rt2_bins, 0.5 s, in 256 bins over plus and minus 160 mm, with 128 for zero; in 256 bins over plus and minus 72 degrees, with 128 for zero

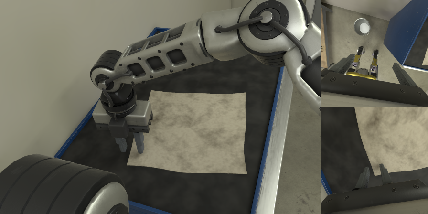R 534 -385 26, 0 0 -100, -98 -19 0, 30. L 338 -49 200, 0 0 -100, 0 -100 0, 110. Camera 240 2 557, 35 -66 -66, -92 -37 -12

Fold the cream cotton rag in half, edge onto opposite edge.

0 128 128 115 128 128 128 186 128 128 128 128 128 128 0
